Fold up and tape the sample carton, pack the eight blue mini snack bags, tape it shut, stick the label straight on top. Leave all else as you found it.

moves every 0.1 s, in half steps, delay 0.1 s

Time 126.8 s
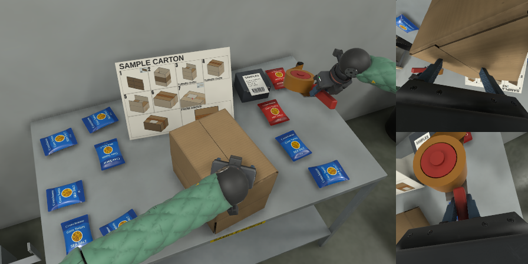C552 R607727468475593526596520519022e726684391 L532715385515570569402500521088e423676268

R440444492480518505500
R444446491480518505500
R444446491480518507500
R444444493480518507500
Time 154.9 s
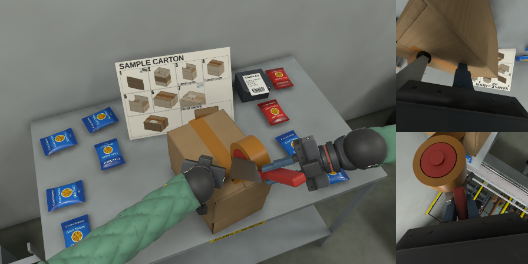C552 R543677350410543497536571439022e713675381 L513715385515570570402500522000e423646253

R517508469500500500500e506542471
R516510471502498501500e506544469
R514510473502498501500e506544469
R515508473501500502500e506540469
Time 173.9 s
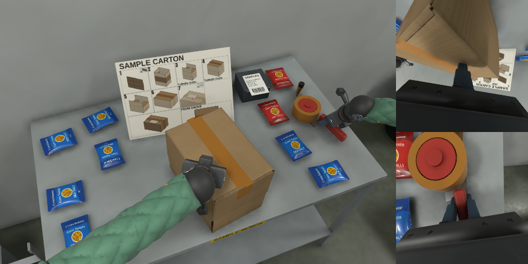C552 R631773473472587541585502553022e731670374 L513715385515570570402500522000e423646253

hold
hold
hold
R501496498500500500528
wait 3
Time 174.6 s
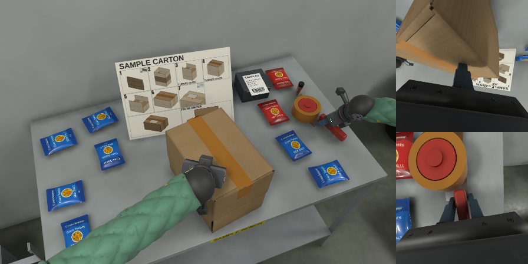C552 R631773473472587541585502553050e731670374 L513715385515570570402500522000e423646253

hold
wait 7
R502486492 L499502498
R506472485 L499494496
R512456478 L497484495500500500500
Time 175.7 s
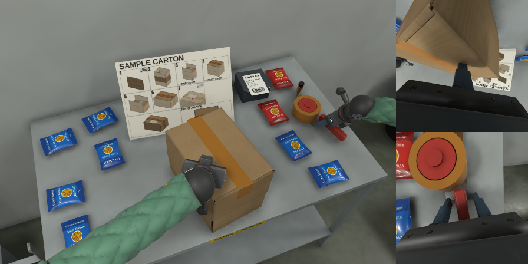C552 R632772472472587541585502553050e733669373 L513715385515570570402500522000e423646253

R514446473498500501505 L497474495501500498514
R505436466491504502500 L489474493503504497507
R489432462482508504500 L483482493507508496509
R475436462476510506500 L477492494510510494500
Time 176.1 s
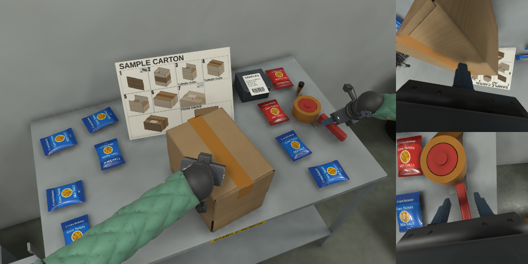C552 R633761466472588538586505551055e739663371 L512711384517569570403501523000e422643250

R468446465471510507500 L475498493510510492513
R461452467469512506500 L477498494508510492500
R458452470469512506506e470492525 L479498494508512492517
R461456469471512507500 L481496495510512494500
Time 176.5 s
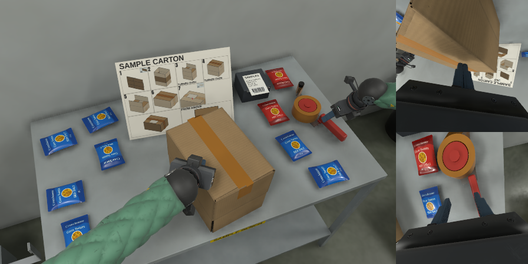C552 R627750459470593523589518542055e738660374 L507711383526563573405504531017e420641244

R461458469471512509505 L479496492510510494504
R461464467469512508500 L482496491510510494500
R463468469469512506500 L482498491510510492505
R462476471471512507500 L481500493508510492500
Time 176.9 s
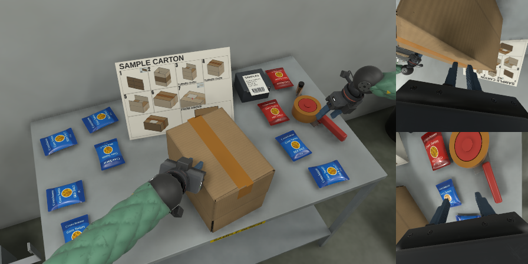C552 R619743453467594505591531529060e734659377 L503711382534557575408505538026e419638239

R458480472471512507504 L481500493508510492504
R460484473469512506500 L483498493510512494500
R462484473469512506506 L481498493510512494504
R462486473471512509500 L483498493508510492500
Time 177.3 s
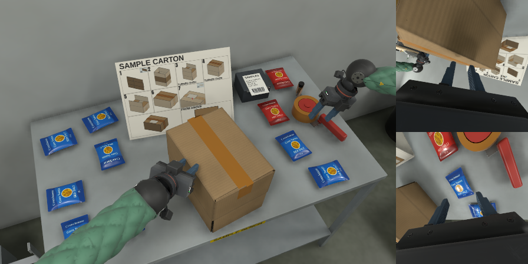C552 R610740447462592489591539513066e729662379 L499711381543550575411507546034e418630239

R462488473471512509500 L483498493508510492505
R464492474471512507500 L483500493510510494500
R462492473471512507504 L483498493510510494504
R462492473471512507500 L483502493508510494500
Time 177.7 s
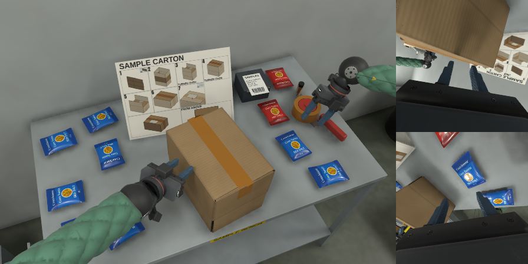C552 R602738442456586474589545496070e723666381 L494711380550543575415508552043e417619244

R459492475469512506500 L485502494508512494505
R459494475471512507500 L489504495508512494500
R461494475471512507504 L489504495508510494504e506500531
R463494476471512509500 L491506495510510494500e504514522
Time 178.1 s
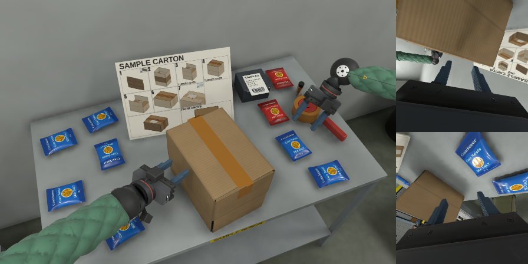C552 R593737436449577461586546479074e718670381 L491712380558536573420509559052e418614248

R461492477471514509500 L491508494510510492505e504520522
R461494477471512507500 L493510496510510492500e505522526
R461494477471512507504e457528505 L494512498508510494505e505528526
R461492477471512507500 L496514499508512494500e507532527
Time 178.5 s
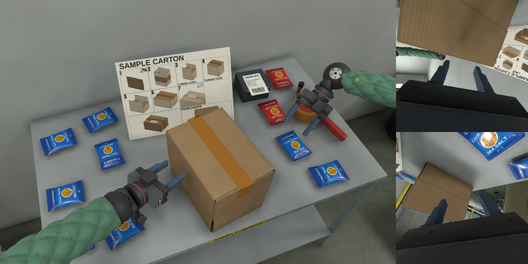C552 R585736432442565451581544462078e712676381 L489714379565528571425508565062e418618249

R461492477471512509500 L498518499508512494505e509536529
R463494478469512508500 L502522501510510492500e510540534
R461494477469514508504 L504522501510510492505e510544532
R462494479471514507500 L504524501510510494500
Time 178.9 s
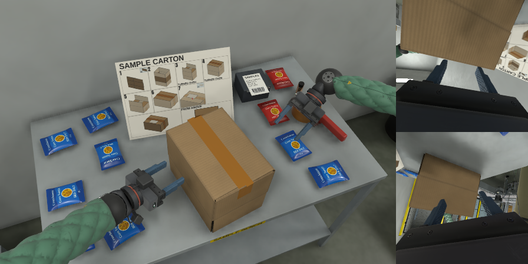C552 R576735427434550444575538446082e707681380 L488719379572520567431508572072e419625252

R461490481471512507500 L504522501510510494505
R460492479471512507500 L504524501508510494500
R461496477471512509504 L504526499508510494505
R460494479471514509500 L504524501510510492500
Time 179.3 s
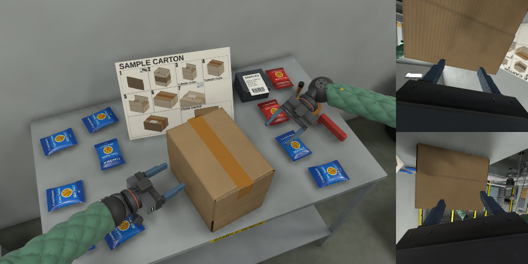C552 R568733423427535441568529432086e703687378 L488724380577513562437506577082e421631257

R461496477471512509500 L504526499510510492505
R461494481471512507500 L506526502508510494500
R458498480471512507504 L508530502508510494503
R456502480471514507500 L510534503508508494500e526542550
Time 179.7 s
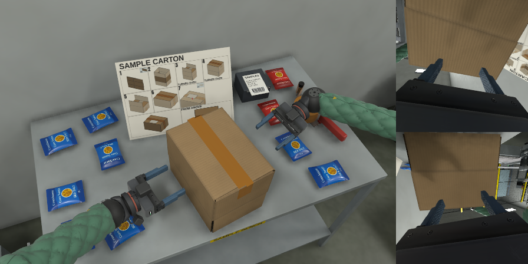C552 R559733419420518443560516422090e698694374 L489730380582505557443504582090e424639263

R454506479471512507500 L514534504505506495500
R454518477478510506500 L515530506502504499500
R458526480484508506500 L515526506
R467524483489506503500 L514518504
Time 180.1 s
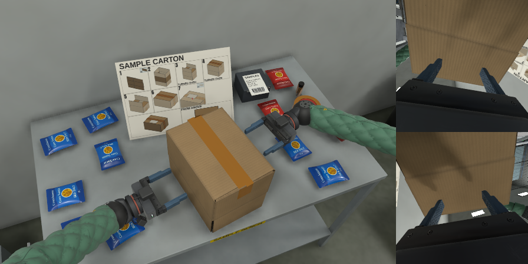C552 R548735415416505447553504416090e691702370 L491738381585501553447503584090e427644268

R476516487493504502500 L512512501
R489506493 L506504500
hold
hold
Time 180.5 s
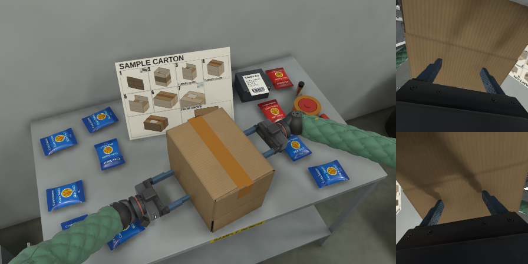C552 R544739413414501449551501414090e688704368 L492740381584501553447503584090e428646269

R504498499498500499500
R502498499
R501498498500500500500 L504498501
R499500496 L508498502
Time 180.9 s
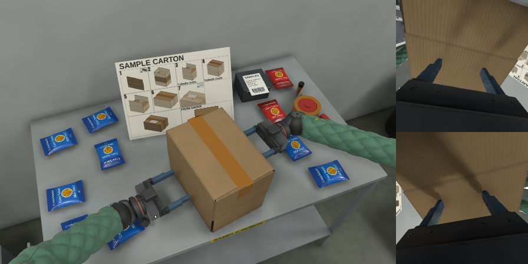C552 R544739413414501449551500414090e688704368 L492740382584501554446503584090e428646269

R499504496 L511500505
R498506493 L515502506
R496506493 L517504507
R494508492 L519504507
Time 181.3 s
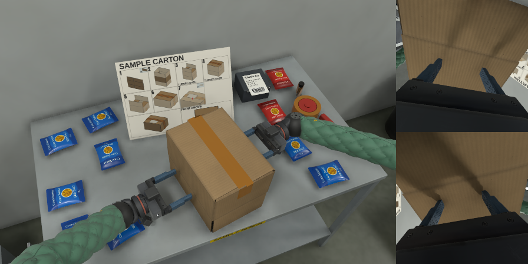C552 R543741412414501449551501414090e687705368 L495741383584501554446503584090e429647271

R496508493 L517502507
R498504493 L514502504
R499500496 L508500502
L506498500
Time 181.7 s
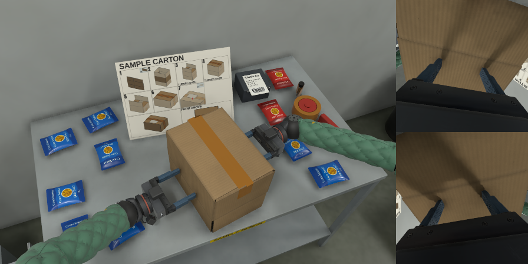C552 R542742411414501449551501414090e686706367 L497743384584501554446503584090e430649272

hold
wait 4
R504498499
hold
hold
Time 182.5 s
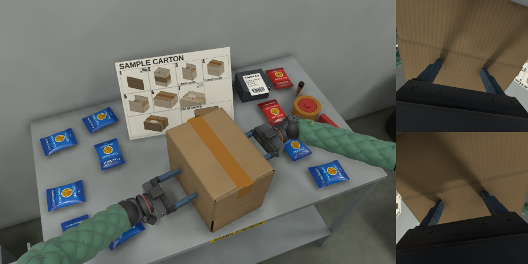C552 R542742411414501449551501414090e686706367 L497743384584501554446503584090e430649272

hold
R501496498
R497496495 L508496502
R496496493 L511496505
R494498492 L513498506
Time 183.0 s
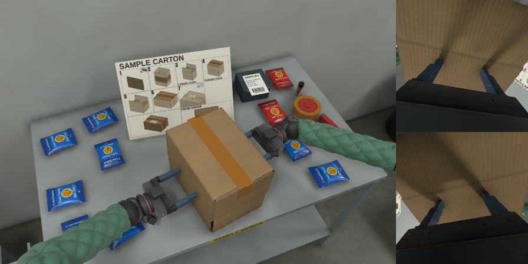C552 R541742411414501449551501414090e686706367 L498743385584501554446503584090e430649273

R492498492 L513498506
L512498503
R494498492
L510498503
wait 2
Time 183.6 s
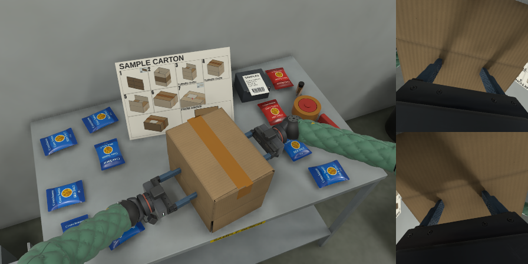C552 R541742411414501449551501414090e686706367 L498743385584501554446503584090e430649273

R494494492 L510494503
R494490492 L512490503
R494484492 L511484505
R494476492 L512476503
R494472492 L512470503
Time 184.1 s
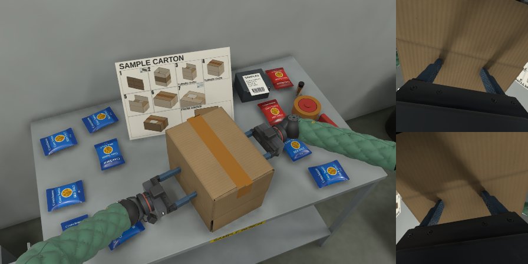C552 R541740411414502449551501414090e687705368 L498741385584501554446503584090e429648272

R494468492 L514466504
R496468493 L514468504
R494470492 L512470503
R494478492 L512478503
